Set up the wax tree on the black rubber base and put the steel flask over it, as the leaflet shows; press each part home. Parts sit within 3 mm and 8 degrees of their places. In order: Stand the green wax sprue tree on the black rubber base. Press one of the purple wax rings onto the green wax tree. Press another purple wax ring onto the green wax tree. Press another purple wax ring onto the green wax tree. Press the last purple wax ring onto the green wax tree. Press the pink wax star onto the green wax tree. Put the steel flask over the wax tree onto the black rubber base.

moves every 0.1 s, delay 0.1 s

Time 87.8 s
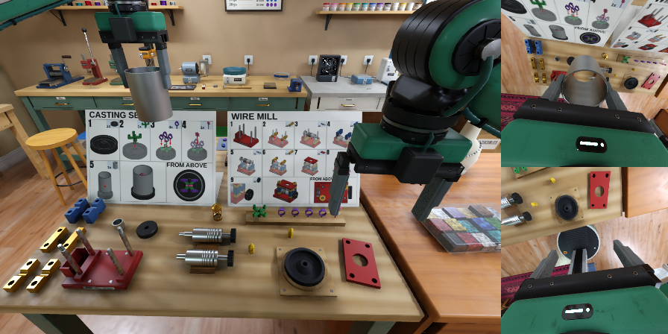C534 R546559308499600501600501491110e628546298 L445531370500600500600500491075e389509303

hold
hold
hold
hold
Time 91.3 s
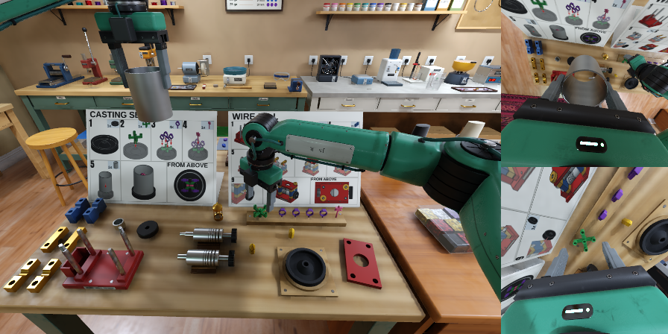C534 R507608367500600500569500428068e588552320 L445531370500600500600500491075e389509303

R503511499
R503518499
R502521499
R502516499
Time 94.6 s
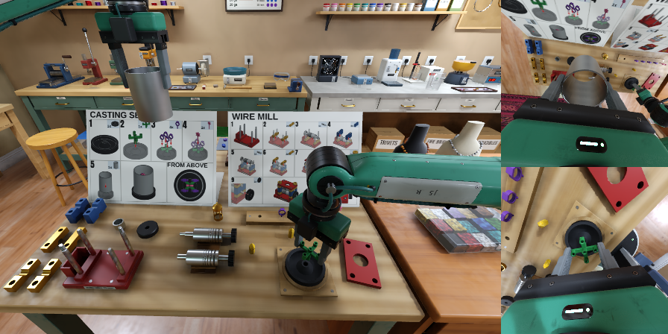C534 R533609327500600500569500428051e623550303 L445531371500600500600500491075e389509304

hold
hold
R500499499
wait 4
R500500499
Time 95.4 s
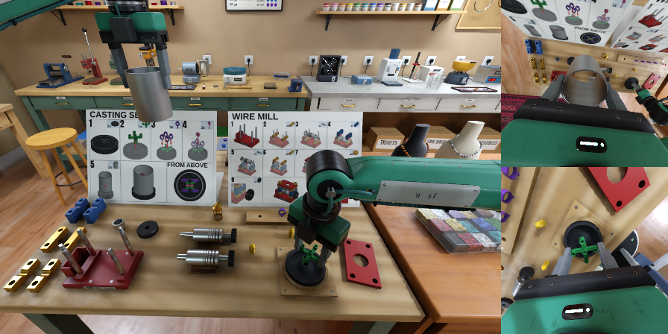C534 R534611327500600500569500428051e623551303 L445531371500600500600500491075e389509303

hold
hold
hold
R499501499
R497503500
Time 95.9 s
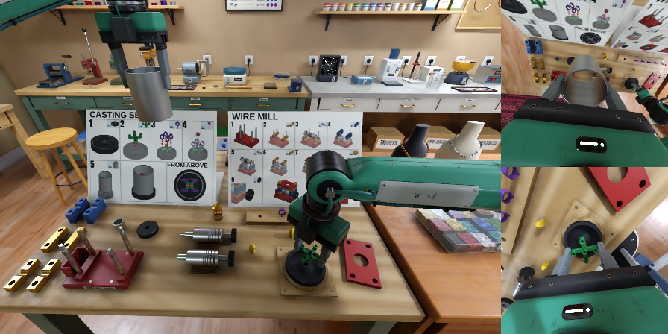C534 R533611327500600500569500428051e623551303 L445531371500600500600500491075e389509303

R498504500
R500504499
R500505498
R500506498
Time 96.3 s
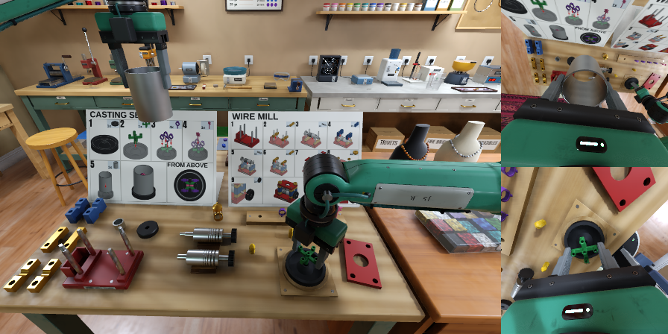C534 R533613327500600500569500428051e622552304 L445531371500600500600500491075e389509303

R500507499
R501509499
R501512499
R500511499
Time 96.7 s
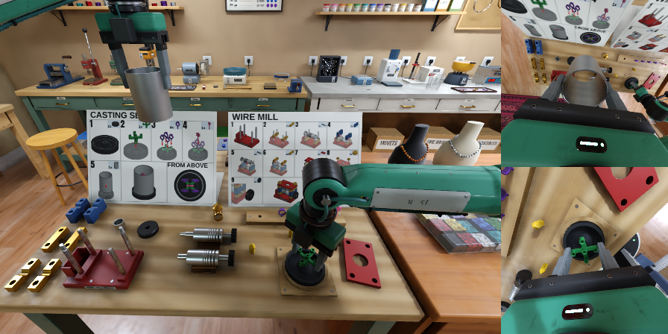C534 R533616327500600500569500428051e622553305 L445531371500600500600500491075e389509304

R500504499
hold
R501499499
R501496499
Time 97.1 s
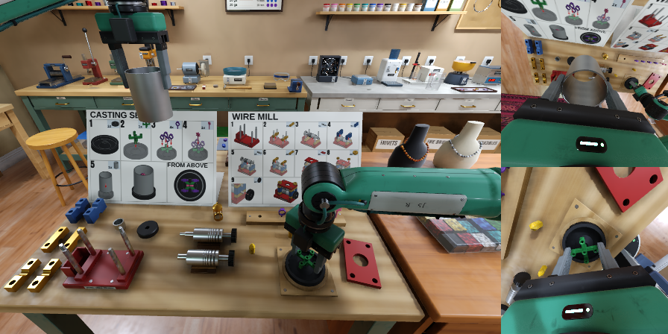C534 R533617327501600500569500428051e622554305 L445531371500600500600500491075e389509304

hold
R500496498
hold
R500498499
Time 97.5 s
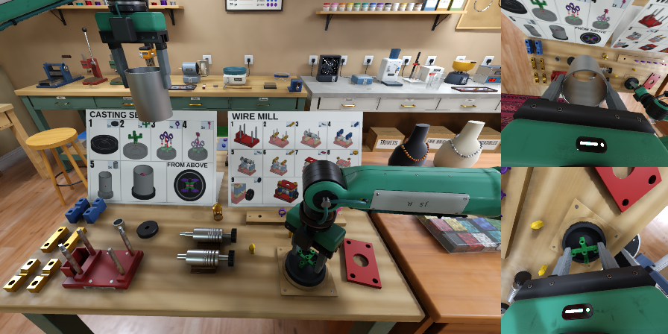C534 R533616327500600500569500428051e622554304 L445531370500600500600500491075e389509303

hold
hold
hold
R500501499
R500503499500500500515
